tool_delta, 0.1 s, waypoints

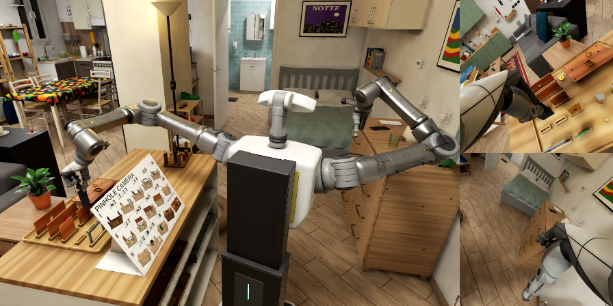R 605 481 1287, 0 100 0, 44 0 90, 104, tips 9 -10 133, 25 112 135, 7 113 135, -11 113 131. L -579 608 956, 7 100 -1, 98 -7 -19, 0, tips 17 -43 134, 18 -56 135, 7 -49 68, -11 -47 60. Base. Camera 808, 0 42 91, 100 0 0

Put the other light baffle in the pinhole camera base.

R499500500500500500500 L511503500500500501500t504469484i507531482m500500501r500500500 B500500500
